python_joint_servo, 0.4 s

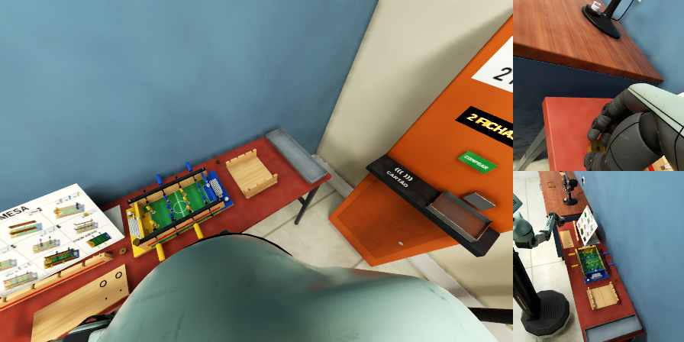R joints -79 47 47 -16 -61 27, 265 765 68, 0 -1 -100, 57 82 0, 16, tips 20 37 148, 31 71 149, 8 74 150, -13 52 68. Torso joints 664. Base. Head -23 54. Camera 98 -28 815, 55 -23 -80, -38 -92 0
arm.servo_j([-1.374, 0.825, 0.817, -0.281, -1.060, 0.469])
arm.gripper.move(0.016)
arm.move_thumb(0.020, 0.037, 0.148)
arm.move_index(0.031, 0.071, 0.149)
arm.move_middle(0.008, 0.074, 0.150)
arm.move_ring(-0.013, 0.052, 0.068)
torso.move(0.664)
base.move(0.000, 0.000, 0.000)
head.move(-0.394, 0.935)

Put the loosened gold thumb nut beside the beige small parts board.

arm.servo_j([-1.372, 0.852, 0.624, -0.313, -0.892, 0.527])
arm.gripper.move(0.002)
arm.move_thumb(0.020, 0.051, 0.144)
arm.move_index(0.030, 0.067, 0.148)
arm.move_middle(0.008, 0.064, 0.146)
